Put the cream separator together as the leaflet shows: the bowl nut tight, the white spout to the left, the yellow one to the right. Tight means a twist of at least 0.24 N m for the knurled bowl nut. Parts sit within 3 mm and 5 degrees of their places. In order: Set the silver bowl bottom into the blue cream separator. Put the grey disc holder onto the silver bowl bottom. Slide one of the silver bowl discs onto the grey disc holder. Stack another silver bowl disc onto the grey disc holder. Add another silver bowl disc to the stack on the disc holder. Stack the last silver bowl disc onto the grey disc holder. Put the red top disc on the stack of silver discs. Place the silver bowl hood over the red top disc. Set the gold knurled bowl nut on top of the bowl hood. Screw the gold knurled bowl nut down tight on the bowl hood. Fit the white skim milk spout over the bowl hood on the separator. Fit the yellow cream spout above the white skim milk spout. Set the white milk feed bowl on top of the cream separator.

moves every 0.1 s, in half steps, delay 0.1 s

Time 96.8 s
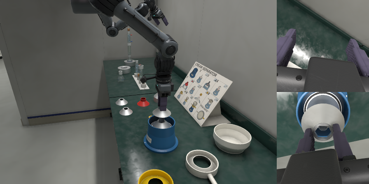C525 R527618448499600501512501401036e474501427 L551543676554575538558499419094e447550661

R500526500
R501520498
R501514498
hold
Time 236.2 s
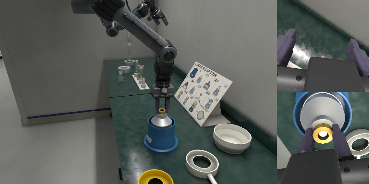C525 R527622449499600498600501510034e474504428 L551543676554575538558499419094e447550661

R500500500500576500500
R500500500500578500500
R500500500500578500500
R500500500500578498500
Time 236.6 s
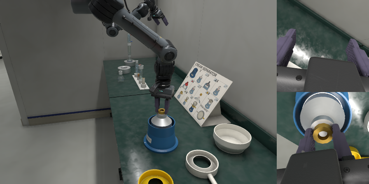C525 R527622449498600499588501453034e473505428 L551543676554575538558499419094e447550661

R500500500500578498500
R500500500500576500500
R502500500500576500500
R500500500500578498500
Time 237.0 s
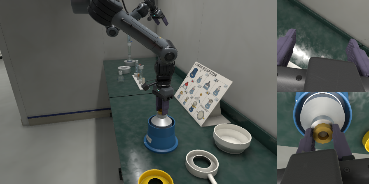C525 R527622448498600500547501411034e472507428 L551543676554575538558499419094e447550661

R500500500500578498500
R500500500500576500500
R500500500500576500500
R500500500498578499500
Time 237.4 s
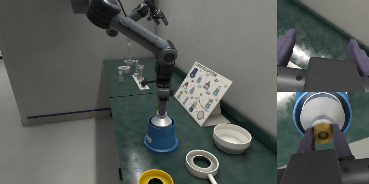C525 R527622448499600501489500401034e470510429 L551543676554575538558499419094e447550661

R500500500498578500500
R500500500500578500500
R500500500500578498500
R500500500500576498500
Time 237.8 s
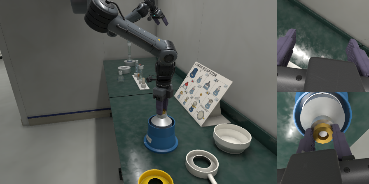C525 R526622448499600501434500425034e468513430 L551543676554575538558499419094e447550661

R502500500500576500500
R502500500500578500500
R500500500500560500500
R500500500500528500500
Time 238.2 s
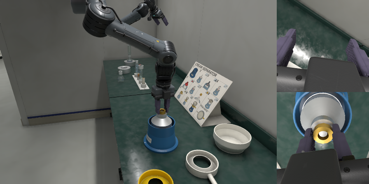C525 R526623448500600501404500473034e465517431 L551543676554575538558499419094e447550661

hold
hold
R500500500500500500519
hold
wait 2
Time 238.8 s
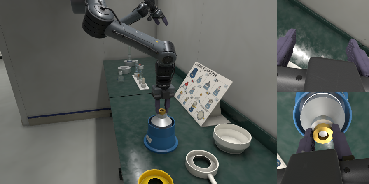C525 R526623448500600501402500480034e464518432 L551543676554575538558499419094e447550661

hold
hold
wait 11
R500500500500486500500
R500500500500462500500
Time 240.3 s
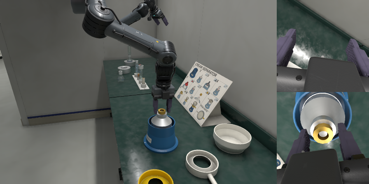C525 R526623448500600501402500480053e464518432 L551543676554575538558499419094e447550661

R500500500500446500500
R500500500500440500500
R500500500500440500500
R500500500500440500500
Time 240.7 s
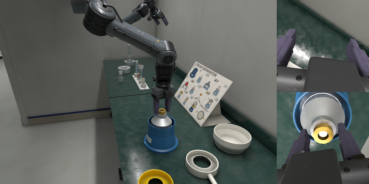C525 R526623448500600501419500441053e466515430 L551543676554575538558499419094e447550661

R500500500500440502500
R500500500500440502500
R500500500500440500500
R500500500500440500500
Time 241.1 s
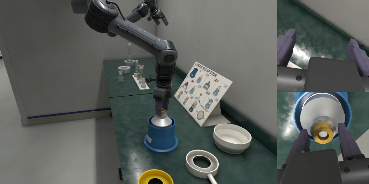C525 R527623448499600501450500414053e468513430 L551543676554575538558499419094e447550661

R500500498500440500500
R502498500500440500500
R500500500500442500500
R500500500500442500500
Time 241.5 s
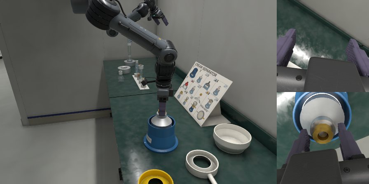C525 R527622448499600500500500400053e470510429 L551543676554575538558499419094e447550661

R500500500500440500500
R500500500500440500500
R498500500500440502500
R500500500500440500500
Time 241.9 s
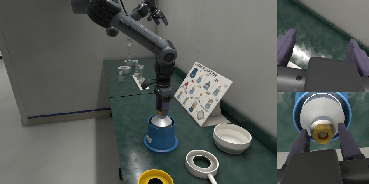C525 R527623448499600499539500408053e471508429 L551543676554575538558499419094e447550661

R502500500500440500500
R500500498500440500500
R500500500500440500500
R500500500500442500500
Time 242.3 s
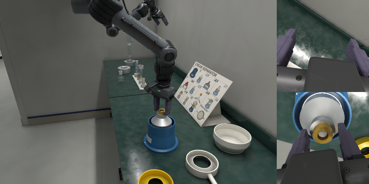C525 R527623448499600499576500436053e472506428 L551543676554575538558499419094e447550661

R500500500500442500500
R500498500500440500500
R500500500500440500500
R502500500500440500500
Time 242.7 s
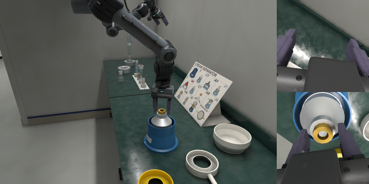C525 R527622449499600498597500476053e473505428 L551543676554575538558499419094e447550661

R500500500498440500500
R500500500500454500500
R498500500500480502500
R500500500500496500500
